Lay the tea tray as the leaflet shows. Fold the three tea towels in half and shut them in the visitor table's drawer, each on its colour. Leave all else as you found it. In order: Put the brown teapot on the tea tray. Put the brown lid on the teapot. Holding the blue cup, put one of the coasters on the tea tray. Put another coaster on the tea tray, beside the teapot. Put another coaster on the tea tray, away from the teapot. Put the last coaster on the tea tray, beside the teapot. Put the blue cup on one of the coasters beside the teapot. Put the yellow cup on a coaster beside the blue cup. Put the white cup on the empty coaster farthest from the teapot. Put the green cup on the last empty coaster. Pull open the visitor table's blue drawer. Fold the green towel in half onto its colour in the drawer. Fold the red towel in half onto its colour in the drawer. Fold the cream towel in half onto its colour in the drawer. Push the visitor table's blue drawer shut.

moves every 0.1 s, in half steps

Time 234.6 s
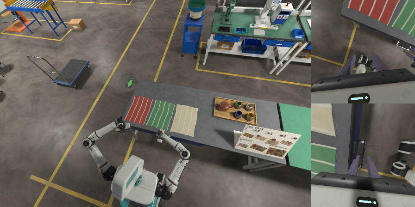C558 R486881365503599514472514405028e537797306 L401830366501600499598500522060e337776329

R499510502
R499510502
R499510502
R499510502
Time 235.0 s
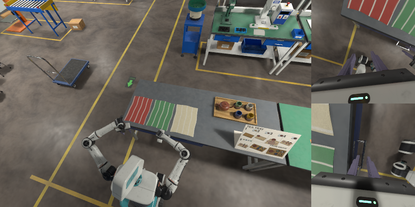C558 R485883365503599514472514405028e537798306 L401830366501600499598500522060e337776329

R499510502
R502512501
R502512501
R502512501
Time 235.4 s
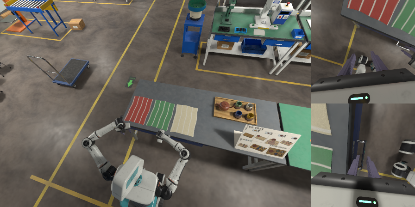C558 R486886365503599514472514405028e536799306 L401830366501600499598500522060e337776329

R499510502
R499510502
R501510503
R502512501
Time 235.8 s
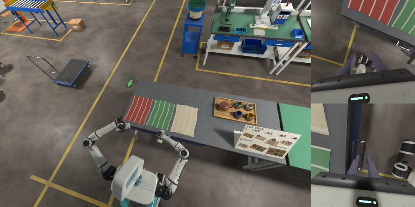C558 R486888366503599514472514405028e536801307 L401830366501600499598500522060e337776329

R500512500
R499510502
R501510503
R502510501
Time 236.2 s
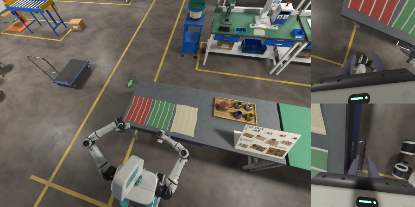C558 R486891366503599514472514405028e536802307 L401830366501600499598500522060e337776329

R499510502
R499510502
R501510503
R501510503
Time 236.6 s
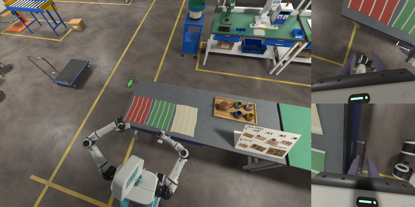C558 R486893367503599514472514405028e536803308 L401830366501600499598500522060e337776329

R500508500
Re497496501
hold
hold
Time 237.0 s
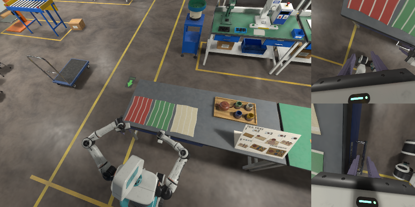C558 R486894367503599514472514405028e535803308 L401830366501600499597500522060e337776329

R500500500500500500472
hold
hold
hold
hold
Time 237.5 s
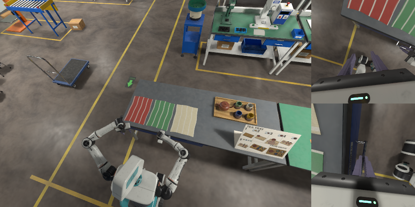C558 R486894367503599514472514405010e535803308 L401830366501600499598500522060e337776329

hold
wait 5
R498500495
R497500492
R494500487
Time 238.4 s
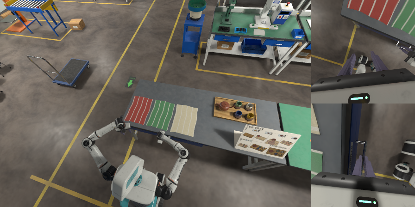C558 R486894366503599514472514405010e535803308 L401830366501600498598500522060e337776329

R494500487
R495500485
R495500485
R495500485
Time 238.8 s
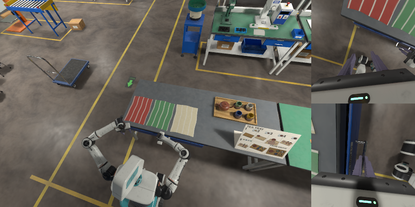C558 R485894363503599514472515405010e536802307 L401830366501600498598500522060e337776329

R494500487
R494500487
R494500487
R495500485
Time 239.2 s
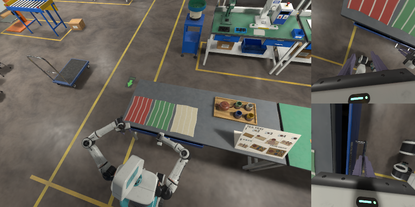C558 R484894361503599514472515405010e537802307 L401830366501600498598500522060e337776329

R495500485
R494500487
R494502487
R493502486
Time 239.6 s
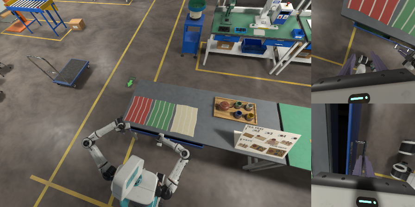C558 R484894359503599515472515405010e538802306 L401830366501600498598500522060e337776329

R493502484
R493502484
R493500484
R493500484
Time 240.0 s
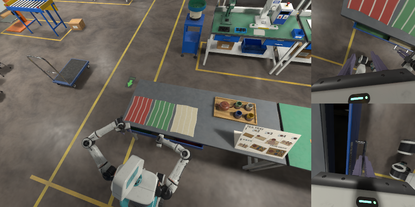C558 R483894357503599515472515405010e538801306 L401830366501600498598500522060e337776329

R493500484
R495500485
R495500485
R495500485
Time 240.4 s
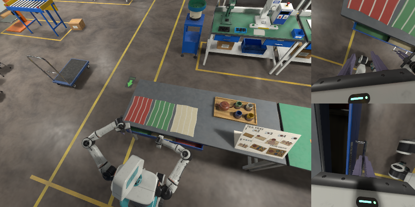C558 R482894354503599515472515405010e539801305 L401830366501600498597500522060e337776329

R496500483
R496500483
R496500483
R495500485
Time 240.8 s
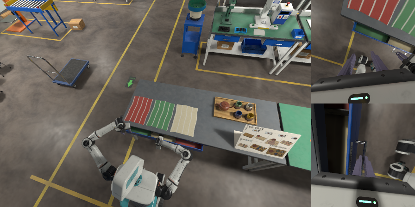C558 R482894352503599515472515405010e539801305 L401830366501600498598500522060e337776329

R495500485
R495500485
R495500485
R496500483
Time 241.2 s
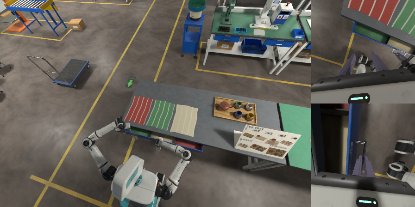C558 R481894349503599515472515405010e540800304 L401830366501600498598500522060e337776329

R496500483
R495500485
R495500485e498490499
R496500483e498490499
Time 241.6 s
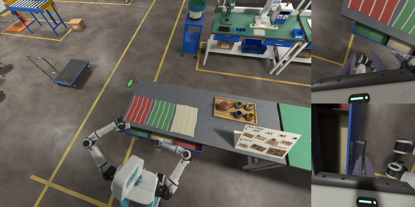C558 R480894347503599515472515405010e540799304 L401830366501600498598500522060e337776329

R496500483e503496497
R495500485
R495500485
R495502485
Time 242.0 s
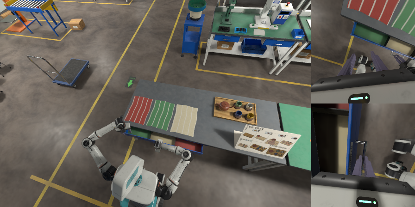C558 R480894344503599515472515405010e540799304 L401830366501600498598500522060e337776329

R495502485
R496502483
R496502483
R495502485
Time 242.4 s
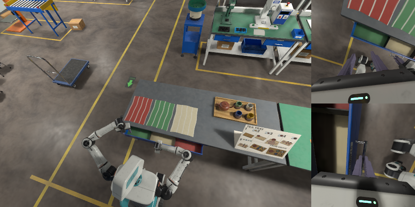C558 R479894342503599515472515405010e540799304 L401830366501600499598500522060e337776329

R495502485
R495502485
R495502485
R495502485
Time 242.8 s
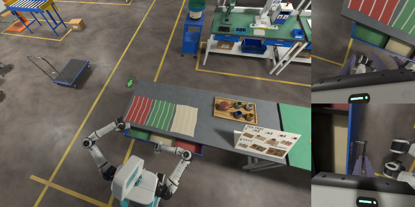C558 R478894339503599515472515405010e541798303 L401830366501600498598500522060e337776329

R496502483
R494502483
R495502485
R495502485
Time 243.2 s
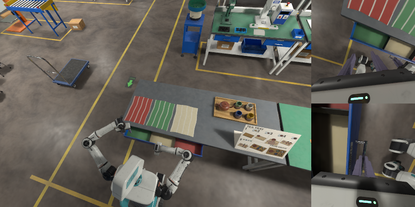C558 R478894337503599515472515405010e541798303 L401830366501600498598500522060e337776329

R493502484
R494502483
R493502484
R493502484
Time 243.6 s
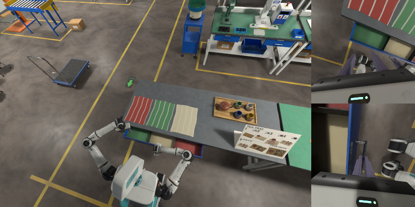C558 R477894334503599515472515405010e541798303 L401830366501600499598500522060e337776329

R493502484
R493502484
R493502484
R493500484
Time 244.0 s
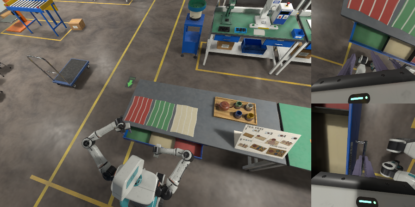C558 R476894332503599515472515405010e541798303 L401830366501600498598500522060e337776329

R493500484
R493500486
R493500486
R493500484
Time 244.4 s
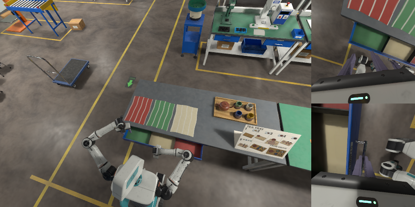C558 R475894330503599514472515405010e541798303 L401830366501600498598500522060e337776329

R493500484
R494500487
R494500487
R493500486
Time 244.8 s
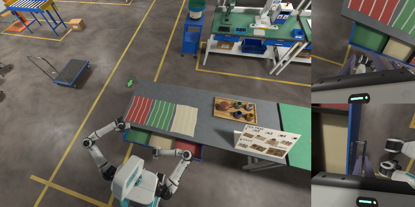C558 R475894327503599514472515405010e541798303 L401830366501600498598500522060e337776329

R493500486
R493502486
R493502486
R493502484
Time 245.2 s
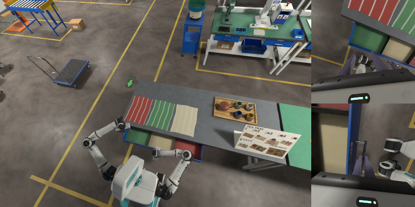C558 R474894325503599515472515405010e540798303 L401830366501600499598500522060e337776329

R493502484
R493502484
R493502484
R493502484
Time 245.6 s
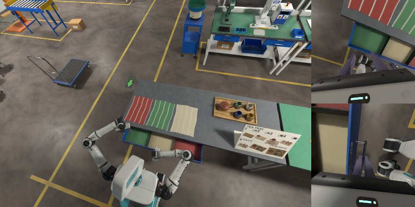C558 R474894323503599515472515405010e540798303 L401830366501600498598500522060e337776329

R493502484
R491502484
R491502484
R491502484e494496504
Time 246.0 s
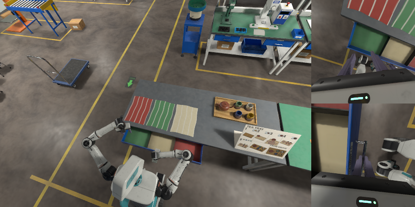C558 R473894320504599515472515405010e540798304 L401830366501600499598500522060e337776329

R493502486
R493502486
R493502484
R491502484
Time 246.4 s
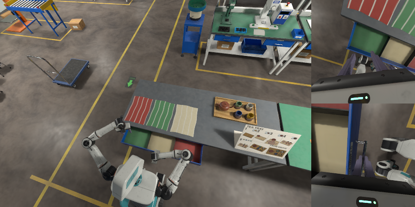C558 R472894318504599515472515405010e539797304 L401830366501600498598500522060e337776329

R491502484
R493502486
R493502486
R491502484
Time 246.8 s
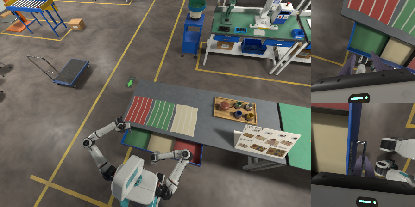C558 R471894315504599515472515405010e539798305 L401830366501600498597500522060e337776329

R493500486
R495500491
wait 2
R494502493
R494502489497500503500
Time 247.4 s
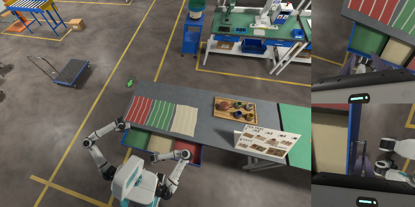C558 R471894314504599514472515405010e538798305 L401830366501600499598500522060e337776329

R493502484495500502500
R493502484495500502500
R493504484495500502500
R493504484495500502500
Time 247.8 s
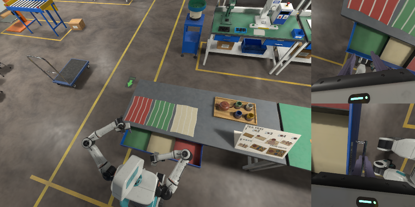C558 R470894312503599512472512405010e538798305 L401830366501600499598500522060e337776329

R494504483492500503500
R494504483
R494504483495500502500
R494502483495500502500
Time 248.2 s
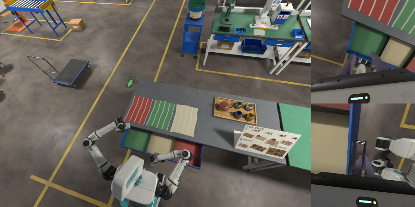C558 R470894309502600509472509404010e538799305 L401830366501600499598500522060e337776329

R494502483493500501500
R494502483493500501500
R494502483495500502500
R496502483495500502500
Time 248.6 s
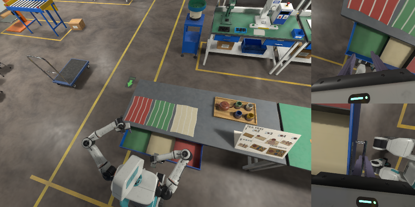C558 R469894306501600506472506404010e538799305 L401830366501600498598500522060e337776329

R496502483494500504500
R497504481494500504500
R495504481495500502500
R495504481493500501500
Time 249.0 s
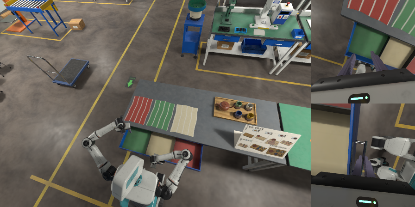C558 R468894303500600503472503404010e539800305 L401830366501600499598500522060e337776329

R495504485
R497502490496500500500
hold
R498502495
hold
R500500500500500500500
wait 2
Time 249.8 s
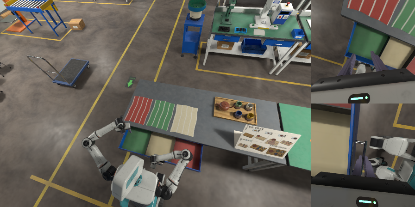C558 R468894302499600501472501404010e539800305 L401830366501600499598500522060e337776329

hold
R500500500500500500520
hold
hold
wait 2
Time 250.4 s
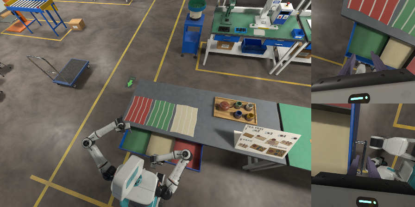C558 R468894302499600501472501404030e539800305 L401830366501600499598500522060e337776329

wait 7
R500498500 L500498500
R500490500e500490500 L500490500e500490500
R500474500e500472500 L500474500e500472500
R500458500e500460500 L500458500e500460500
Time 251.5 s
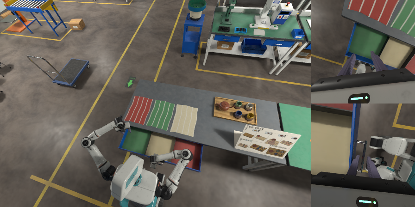C558 R468890302499600501472501404030e539797305 L401826366501600499598500522060e337773329

R500450500e501454498 L500450500e502456501
R500452500e501454498 L500452500e502456501
R500454500e500456500 L500454500e500456500
R500456500e500458500 L500456500e500456500
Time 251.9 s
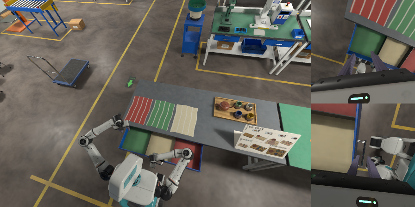C558 R468878302499600501472501404030e539787305 L401815366501600499598500522060e337763329

R500466500e499462502 L500466500e498460499
R500482500e497476503 L500482500e497472501
hold
hold
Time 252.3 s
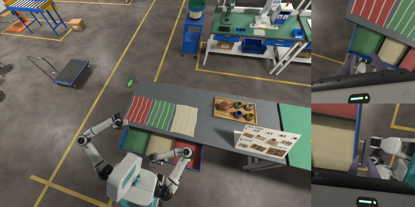C558 R468875302499600501472501404030e539781305 L401812366501600498598500522060e337757330

R500500500
hold
R500498500500500500504
R502492501 L504502501500498500500
R504480501500500500508 L509506506500494500500
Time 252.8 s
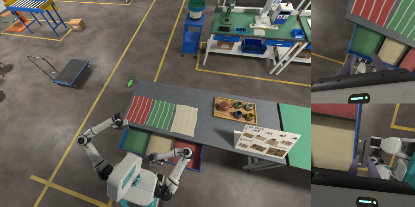C558 R468875302499600501472501404031e539781305 L402812366501600499597500523060e337757330

R504462506 L516516513500490500500
R506442511500500500507 L524524520500486500500
R510434519 L531530525498480499500
R514438529 L536532527498476499500
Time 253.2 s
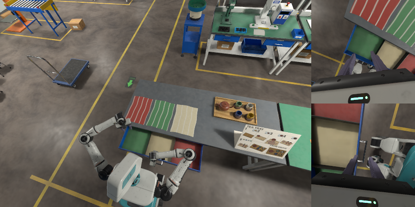C558 R469863305499600502472501404045e542774301 L407817371501600498594500534060e342758333

R519450544 L540534529501474498500
R524466559500500500504 L543536528501474498500
R528482571499502502500e515496484 L543538528501474498500
R528492580 L542540530501474498504
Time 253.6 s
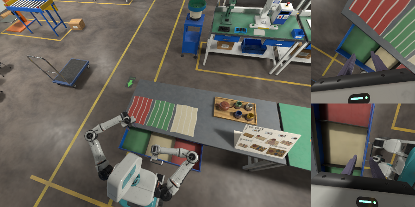C558 R474855317498600501471500404049e546772296 L416825377502600498586500552060e351759339

R529496585 L542538530500474500500
R530498587502500501505 L541540532498474499500e548506519
R534500587502502501500 L543540532499474497500
R535502585502502501500 L546536529501474498500
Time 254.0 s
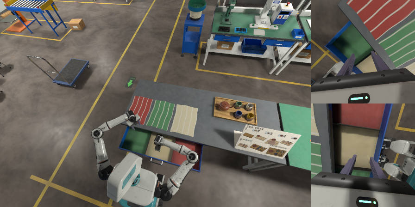C558 R481854337497600501471500404054e546774297 L425834384503600497573500568064e362761343

R535502585 L546538529501472498497
R533496589502502501504 L546540529501472498500
R529496589 L544540530501474498508
R530500585504500501500 L543538532501474498500
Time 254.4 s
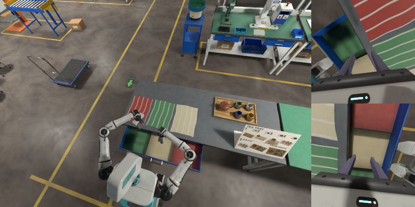C558 R489854356496600500470499405058e542778302 L435842390504600497557500582064e373766347

R532502582504500501500 L543534532500474500500
R532500582502502501504 L544534530500476500500
R530498576502502501500 L538532528501478498500
R528496571 L530528523501478498500
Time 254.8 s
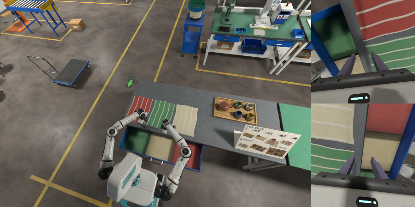C558 R496854374495600501469499405062e535781307 L445850397505600497541501591062e386773349

R523496556 L523520518503484499500
R514498536 L514514512503490499500
R507500520 L508508507500494500500
R503500510502502501500 L503502503500498500500
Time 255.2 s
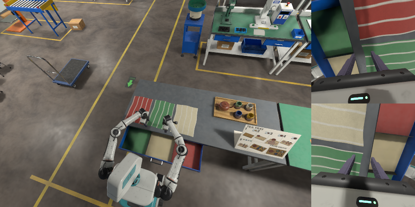C558 R499853382495600501469500405062e529783311 L448853400506600498532501595062e392777349

hold
hold
hold
B505500500
